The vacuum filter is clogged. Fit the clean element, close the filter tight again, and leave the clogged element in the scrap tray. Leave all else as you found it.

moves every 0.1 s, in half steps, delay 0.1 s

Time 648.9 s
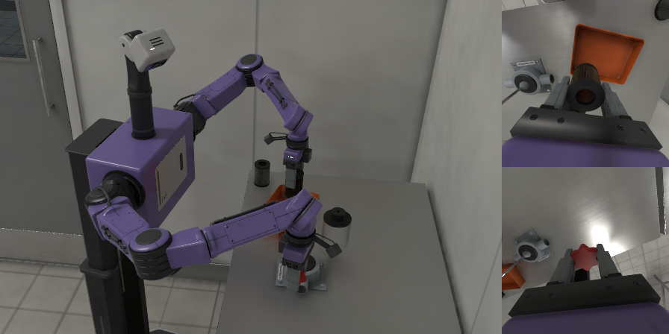C533 R534750506499600500462500408042e455709483 L541762631499600500541501591058e506702708

L495568558
L497578542
L499586529
L500590517
L500586507
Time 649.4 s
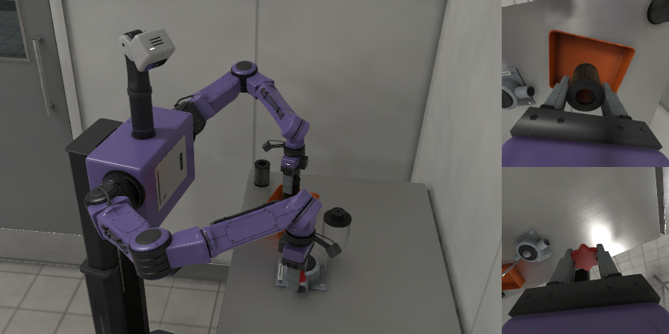C533 R534750506499600500462500408042e455709483 L541778643499600500541500591058e500712716

L500572503
L499556502
L499536502e504514498
L499522502e502514501
L499514502
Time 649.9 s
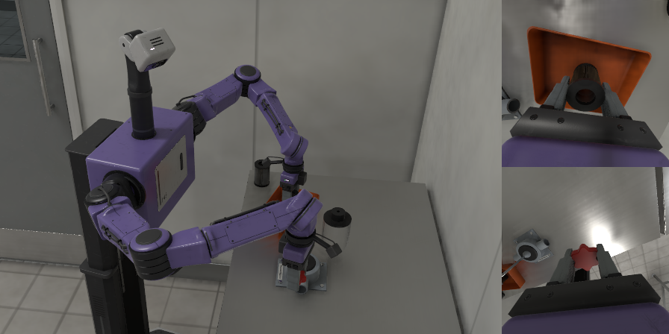C533 R534750506499600500462500408042e455709483 L541793644499600500541500591058e502715715

hold
L497512500
hold
hold
L497508500500502500500
L497504500500502500527
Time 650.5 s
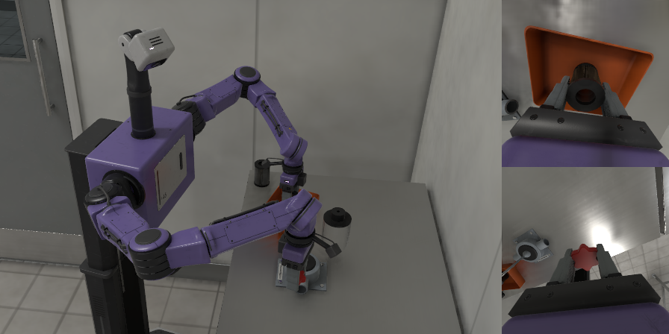C533 R534750506500600500462500408042e455709483 L541794645500600500541500591058e502716715

hold
hold
hold
hold
hold
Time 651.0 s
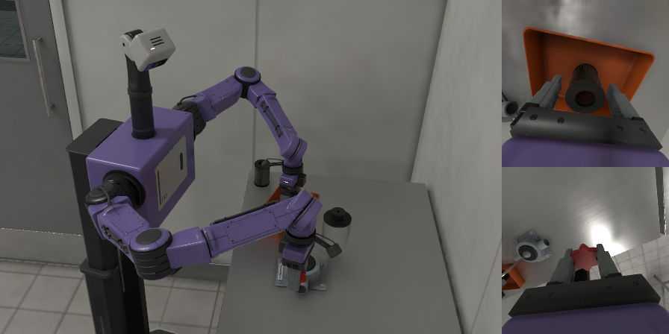C533 R534750506499600500462500408042e455709483 L540794645499600500542500591085e502716716

hold
hold
L499492502
L497480500
L497462500
L497446500
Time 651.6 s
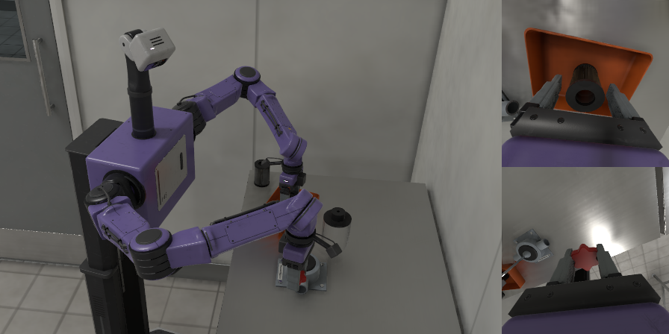C533 R534750506499600500462500408042e455709483 L540793645499600500542500591085e501716716

L496436509
L489438522
L481452540
L474470557502498501500
L467486573
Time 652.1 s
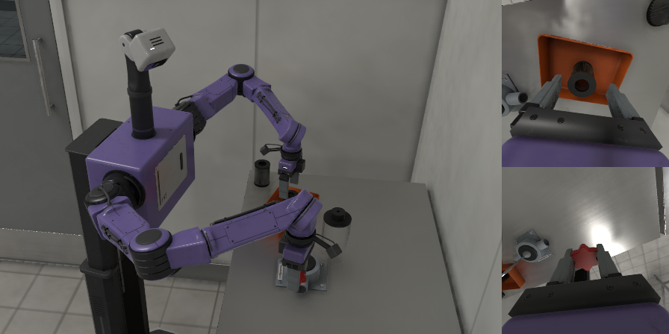C533 R534750506499600501462500408042e455709483 L539781648500600500542500591085e496716720

L463496582502496501500
L458500586
L457500587
L457500587502498501500
L459500588502496501500
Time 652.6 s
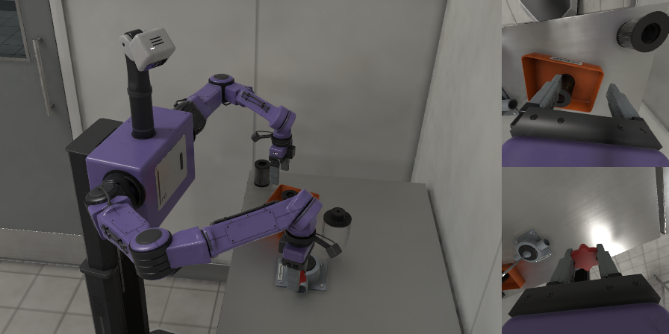C533 R534750506499600500462500408042e455709483 L531779665500600500540500592085e477731729

L457502590
L457502590
L458506586502498501500
L461510578502498501500
L469522564
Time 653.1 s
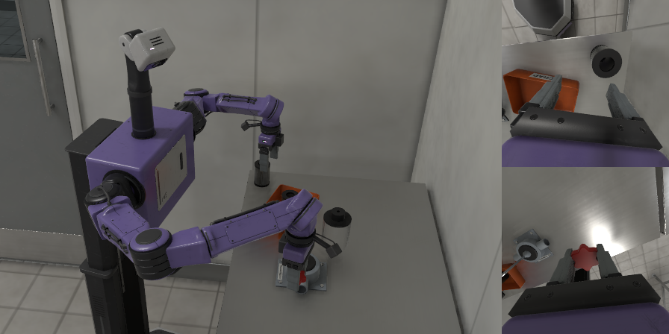C533 R534750506499600500462500408042e455709483 L522779683500600499538501592085e455744730

L478534548502498501500
L488548531
L496558516e477538481
L498558506e484538481
L500552500e488534482
